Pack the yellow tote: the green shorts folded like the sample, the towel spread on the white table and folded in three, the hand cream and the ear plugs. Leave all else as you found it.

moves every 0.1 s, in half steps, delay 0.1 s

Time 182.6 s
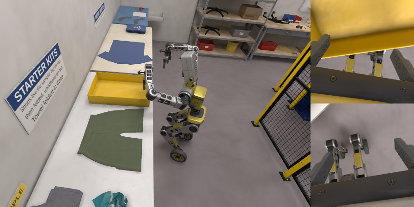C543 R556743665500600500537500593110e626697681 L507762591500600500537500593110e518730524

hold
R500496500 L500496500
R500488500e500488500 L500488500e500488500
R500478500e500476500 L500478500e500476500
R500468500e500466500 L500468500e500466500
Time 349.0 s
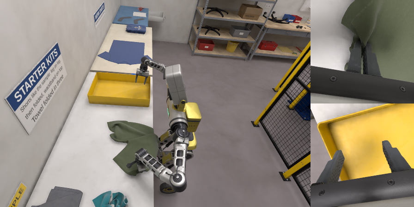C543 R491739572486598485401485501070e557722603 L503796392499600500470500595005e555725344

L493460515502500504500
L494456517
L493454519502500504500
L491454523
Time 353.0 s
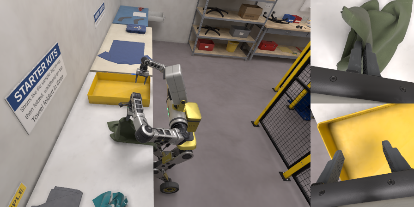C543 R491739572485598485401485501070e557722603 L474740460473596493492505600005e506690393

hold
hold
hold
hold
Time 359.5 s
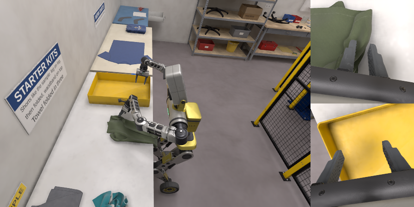C543 R491739572485598485401485501070e557722603 L451786512448585490513520597022e499737447

L511454493510506495510
L514452492510506495500
L517452487511506493509
L520450482508504491500
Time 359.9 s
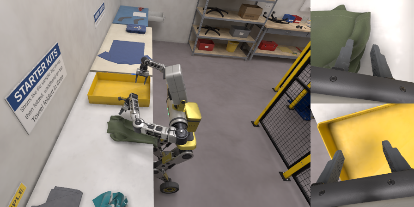C543 R491739572485598485401485501070e557722603 L454776511450587500518511598042e496734439

L522450479504502490509
L526450473500500488500e493486477
L530448467500498488508
L533448462500498488500e491472464
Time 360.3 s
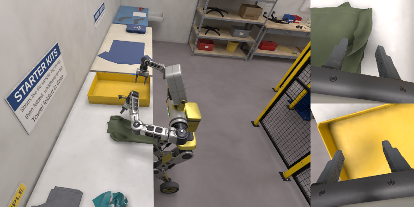C543 R491740572486598485401485501070e557722603 L459765505457590503520506598059e494730433

Re498500499 L535448458501500487508e491450457
L537448455501500487500e494438449
L540448454501498487508e498436450
L543450453501498487500e503438450
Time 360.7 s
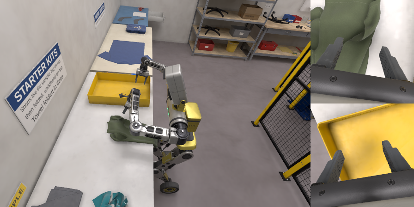C543 R491739571485598485401485501070e557722603 L467754496465594504520503598075e493718423

L545452453501500487507e507438450
L547454454501500487500e513432452
L546456455499498486507e515442456
L547458458499498486500e517448461
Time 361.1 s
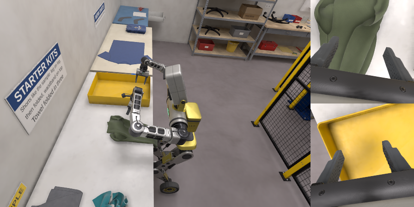C543 R491739572485598485401485501070e557722603 L477743487474596505520500598089e495705412

L548458459498498485506e517456464
L548460459497496486500e517462468
L547464461497496486505e522458469
L548466464498498487500e522462469
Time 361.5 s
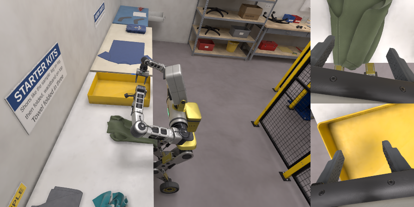C543 R491739572485598485401485501070e557722603 L487735478483599504518499598100e499696405

L548468464498498487504e523466470
L547470465497498489500e519476472
L544472466497498489504e521474473
L543474468497498489500e520476475
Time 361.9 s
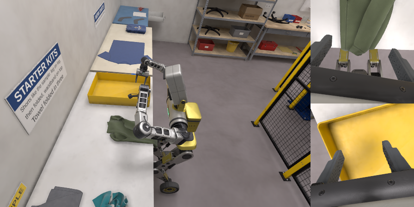C543 R491739572486598485401485501070e557722603 L498728470491600502517499599108e504690398

L541478471497498489500
L537480474498498492500
L535482477498498492500
L524488484
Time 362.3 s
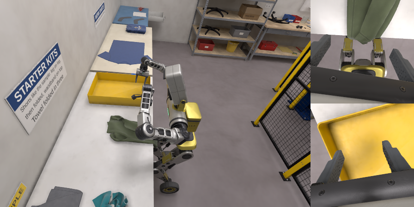C543 R491739572485598485401485501070e557722603 L506723464498600501515499599108e507687394

hold
hold
hold
B499500500
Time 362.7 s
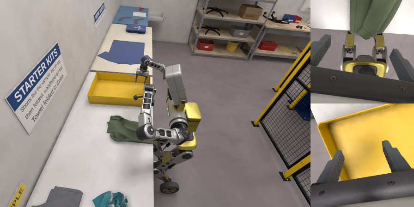C543 R491739572485598485401485501070e557722603 L508722463500600501515500599108e507687394

B494500500
B484500500
B470500500
B458500500
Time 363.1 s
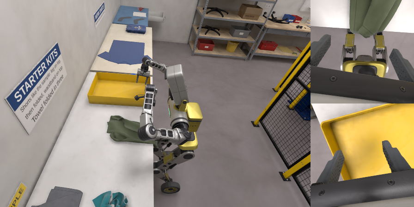C543 R497740572486598485401486501070e564722604 L514722463500600500515499599108e514687394

B448500500
B441500500
B437500500
B436500500
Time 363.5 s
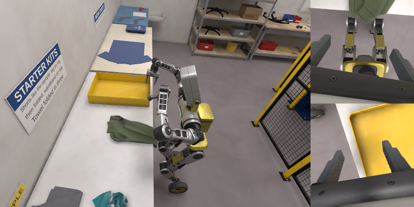C543 R522739573486598485401486501070e588722605 L539722464500600500515500599108e538687395

B439500500
B446500499
B455500499
B465500500
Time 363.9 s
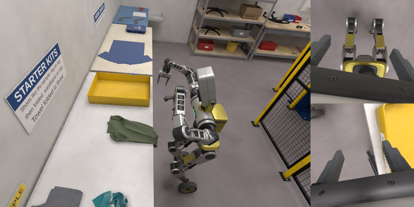C543 R546739574485598485401485501070e612722606 L563722465500600500515500599108e562687396

B477500500
hold
hold
hold
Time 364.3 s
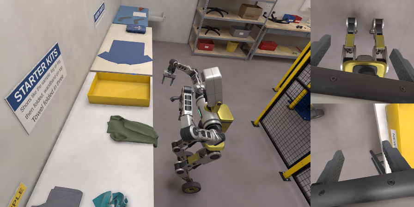C543 R552739574485598485401485501070e618722606 L569722466500600500515500599108e567687396

hold
hold
hold
hold
R496500491502492501500
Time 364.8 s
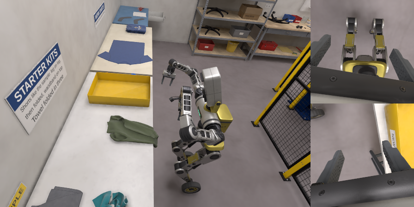C543 R552739574485598485401485501070e618722606 L568722466500600500515500599108e567687396

R494500480503484499503
R491500473503480499500
R489502472503478499495
R491502473504478500500
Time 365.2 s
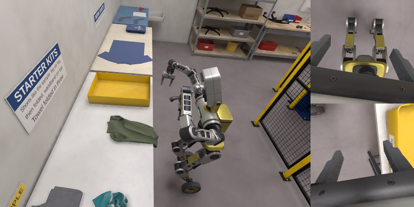C543 R550739570487598485402486489073e612723605 L568722466500600500515500599108e567687396

R489502472504476500494
R488502469503476499500
R488504469503476499500
R489504468504474500500
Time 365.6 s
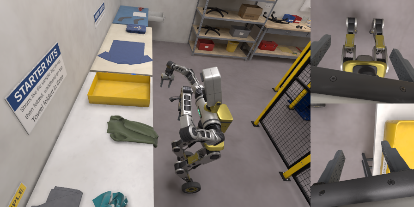C543 R548740563490598486405486472067e605724604 L569722466500600500515500599108e567687396

R488504467504472500500
R487504464504470500503
R487506464504470500497
R487506464504470500500e463498487
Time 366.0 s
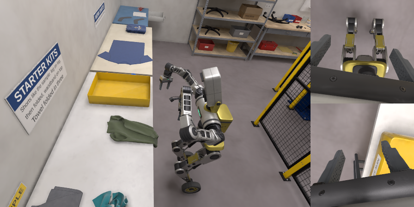C543 R546741556493599487413487452066e596725601 L569722466500600500515500599108e567687396

R485506463504470500500e466492486 Le500496500
R485508460504468500500e466488486 Le502498501
R486510458504468500500e466488484 Le503500502
R486508458504468500500e463486480
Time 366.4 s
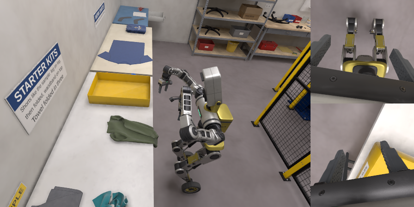C543 R543743548495599490427490433064e589723598 L569722466500600500515500599108e567687396

R486508458505466499497e465486481
R484510457505466499507e464482478
R484510457504466500500e465480476
R484512457504464500500e469484478
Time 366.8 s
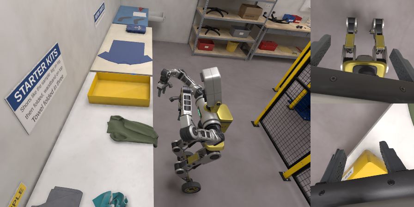C543 R539745539498600493446493416061e581719593 L568722466500600500515500599108e568687396

R484512457504464500500e468482476
R482512456504464500500e469478474
R485512456504464500500e468478471
R485512456504464500500e464488466
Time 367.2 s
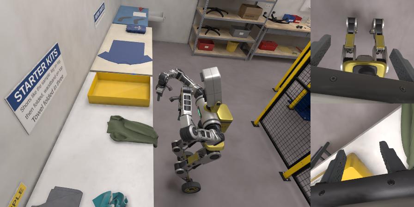C543 R536747529500600496470496405061e574715587 L569722466500600500515500599108e568687396

R482512456504464500500e464496466
R483514455504464500500
R483516455503464502500
R483516452502462501500
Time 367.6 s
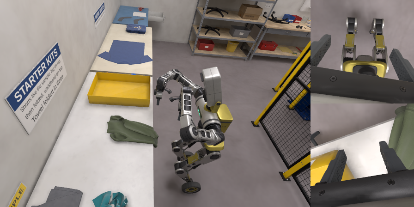C543 R533750520500600500497500400061e566714579 L569722466500600500515500599108e568687396

R483516452500462500500
R483518452500464500500
R483518452500464500500
R483520452499464502500
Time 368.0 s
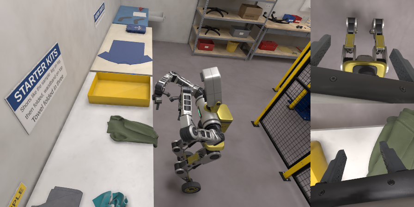C543 R529754509500600501525501403061e560716570 L569722466500600500515500599108e568687396

R483522452499464502500
R484522453500466500500
R484522453500466500500
R485526456499466502500
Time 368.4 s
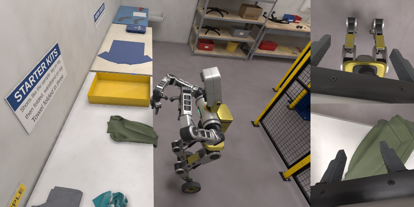C543 R526758499500600501549500413061e555718562 L569722466500600500515500599108e568687396

R484528457499468502500
R486526458500468500500
R486526458500468500500
R488528462500468500500
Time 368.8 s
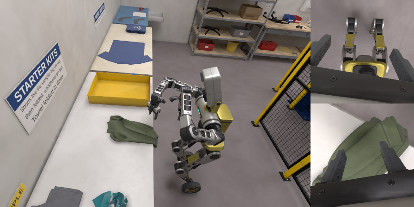C543 R523764490500600501569500428061e552720553 L569722466500600500515500599108e568687396

R489530465500470500500
R489530465499472502500
R489530468499472502500
R490528470500474500500
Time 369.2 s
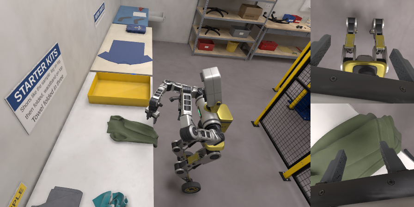C543 R520770482500600500583500445061e550723546 L569722466500600500515500599108e568687396

R491528473500474500500
R491530476500476500500
R491532476499478502500
R493534477499480502500
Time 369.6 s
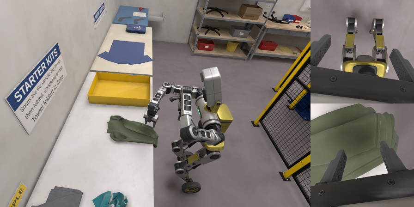C543 R518777476500600501592500461061e549726541 L569722466500600500515500599108e568687396

R494538482500482500500
R495542485500484500500
R494540487500486500500
R498526492
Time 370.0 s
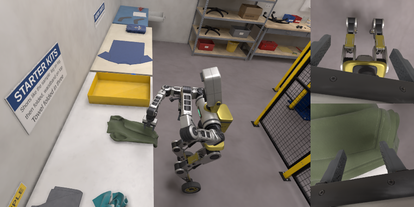C543 R517785472500600500596500474061e549730537 L569722466500600500515500599108e568687396

R499510497
R500500500
hold
hold
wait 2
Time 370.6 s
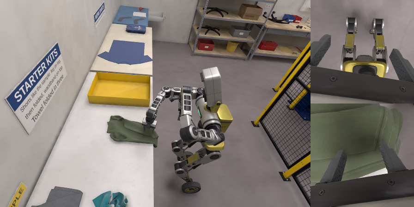C543 R517787471500600500597500476061e549731536 L569722466500600500515500599108e568687396

hold
R497500501
hold
R500500500
hold
R500506500
R497516498
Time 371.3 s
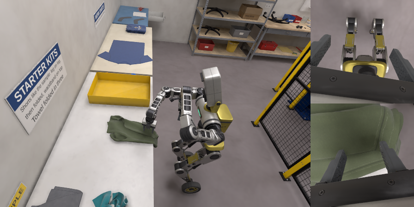C543 R517787472500600500597500476061e549731536 L569722466500600501515500599108e568687396

R495526497
R494532499
R494532499498498499503
R494530499
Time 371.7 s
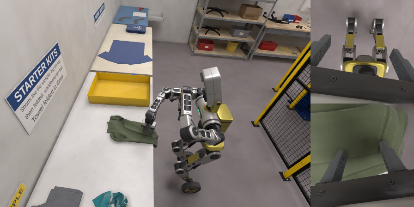C543 R516793471500600500597500476061e549734535 L569722466500600500515500599108e568687396

R497522498499500502496
hold
R500502500500500500500
hold
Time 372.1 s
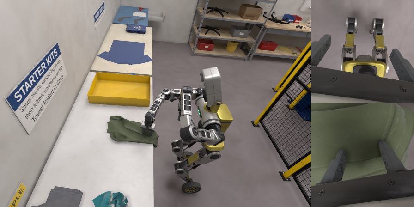C543 R515796471500600500597500476059e549736535 L569722466500600500515500599108e568687396

hold
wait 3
R500502500
R500506500
R500508500
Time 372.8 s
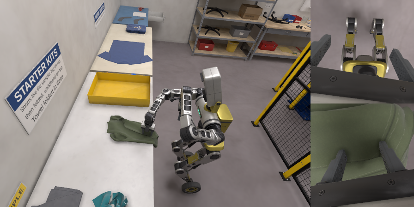C543 R515797471500600500597500476059e549736535 L569722466500600500515500599108e568687396

R500508500
R500510500
R500510500
hold
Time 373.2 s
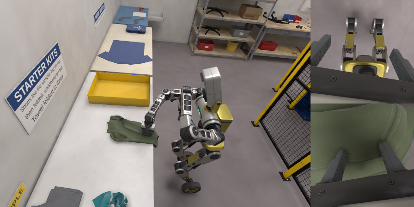C543 R515798471500600499597500476060e549736534 L569722466500600500515500599108e568687396

hold
R500508500500500500494
hold
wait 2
R501508503500500500494
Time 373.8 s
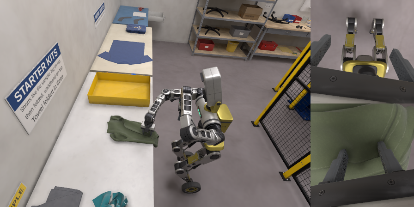C543 R515798471500600499597500476054e549736534 L569722466500600500515500599108e568687396

hold
hold
hold
R502510501503500499494
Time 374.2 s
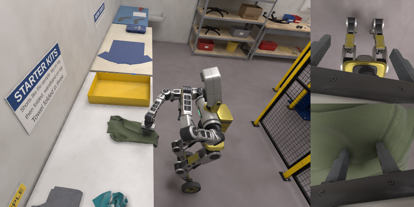C543 R515798471500600499597500476049e549736535 L569722466500600501515500599108e568687396

hold
hold
R499508502500500500500
R499508502500500500493
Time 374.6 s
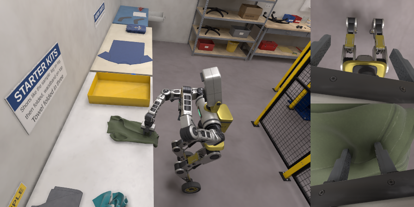C543 R515798471500600500597500476043e549736534 L569722466500600500515500599108e568687396

hold
R501510503
hold
R502508501500500500494
hold
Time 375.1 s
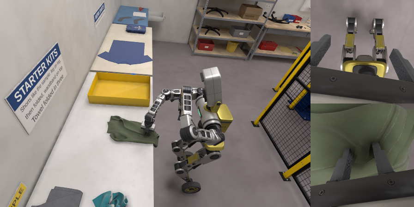C543 R515798471500600499597500476032e549736535 L569722466500600500515500599108e568687396

R499510502
hold
R501508503501500498494
hold
hold
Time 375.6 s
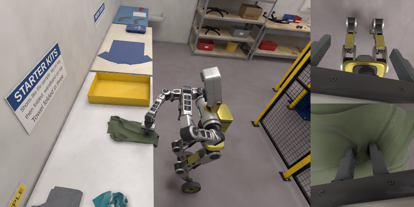C543 R515798471500600499597500476027e549736534 L569722466500600500515500599108e568687396

R502510501
R500510500502500501494
hold
hold
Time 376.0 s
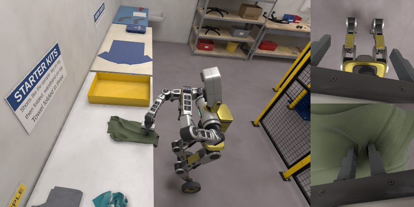C543 R515798471500600500597500477022e549736534 L569722466500600500515500599108e568687396

R501508503
R501508503500500500493
hold
hold
R500510500
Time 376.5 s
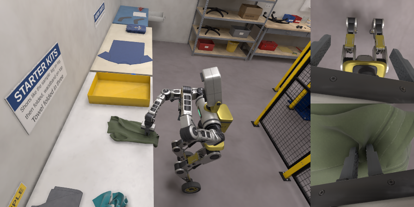C543 R515798471499600499597500477016e549736535 L569722466500600500515500599108e568687396

R500510500501502498494
hold
hold
hold
R501510503500500500495
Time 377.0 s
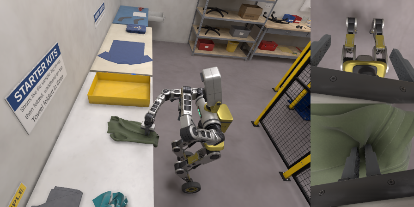C543 R515798471500600500597500476012e549736534 L569722466500600500515500599108e568687396

hold
hold
hold
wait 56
R502490504496500500500
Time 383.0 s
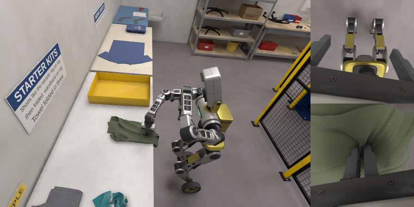C543 R515798471500600499597500476008e549736535 L569722466500600500515500599108e568687396

R503466507489500503500
R505450508485500505500
R505444510484500504500
R506448513481500505500
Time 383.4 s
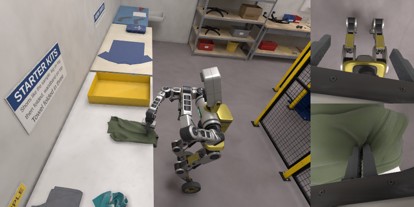C543 R516789472497599490597500476005e550733543 L569722466500600501515499599108e568687396

R506458518478500505500
R509468524474498505500
R512476531471498506500
R514480539469498509500
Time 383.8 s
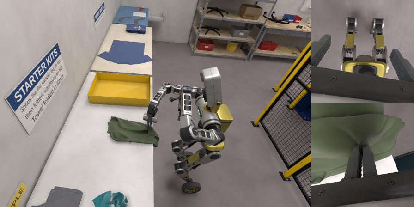C543 R518781478493596471597500477005e554734558 L569722466500600501515499599108e568687396

R515482544467498508500
R517488545468498506500
R515496544468496506500
R514506542470496507500
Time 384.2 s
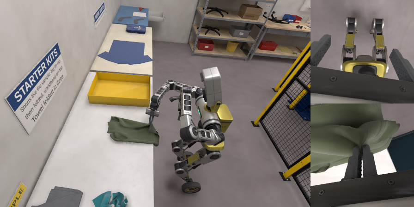C543 R521779487489585449598500478005e565739576 L569722466500600501515499599108e568687396

R514518542473496507500
R513528541474496505500
R510534537475496506500
R510536534478496505500
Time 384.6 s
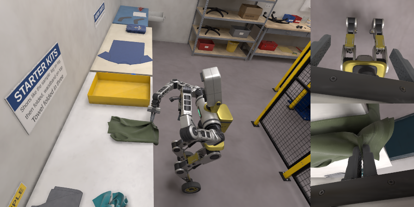C543 R523784495487573433598500481005e577744587 L569722466500600501515499599108e568687396

R508534529482496503500
R503520518
R501508505497500501500
hold
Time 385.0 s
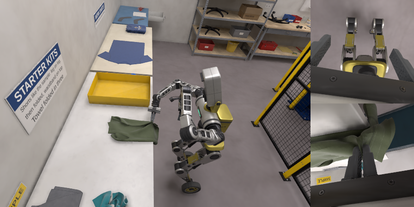C543 R524788499487567427599500483005e583747590 L569722466500600501515499599108e568687396

hold
hold
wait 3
L487514499500498500492
L473526498500498500484
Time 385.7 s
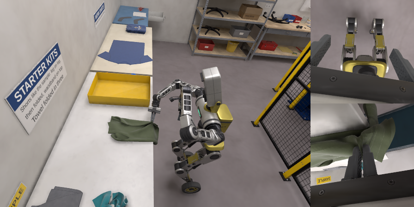C543 R524788499487567427599500483005e583747590 L568723466500600500514500599106e567687396

L467536496500496500500
L465538495500496500490
L463542496500496500500
L458546496500496500491
